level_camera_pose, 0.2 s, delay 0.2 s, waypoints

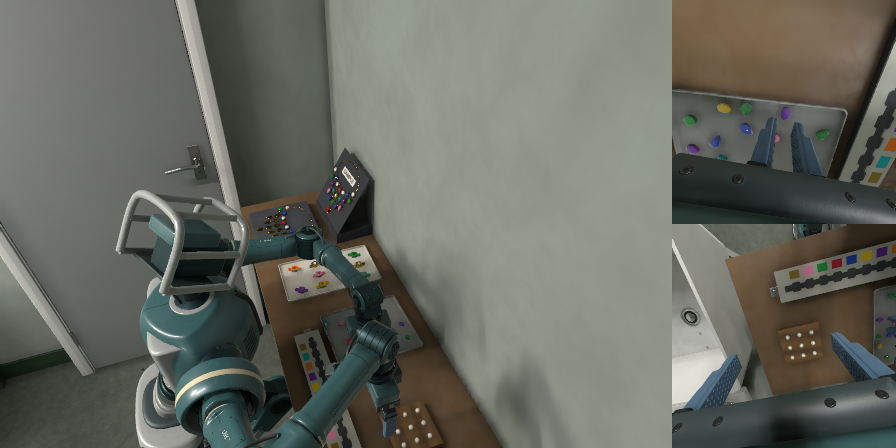R 43 888 504, 0 100 0, -31 0 95, 110. L 40 1072 778, 0 100 -1, -98 0 -22, 19. Base. Camera 1124, -3 63 78, 100 5 0
R511722376500600500469500595110 L510768445500600499402500478019 B500500500

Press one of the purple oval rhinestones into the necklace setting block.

L510772445500600499402500478018
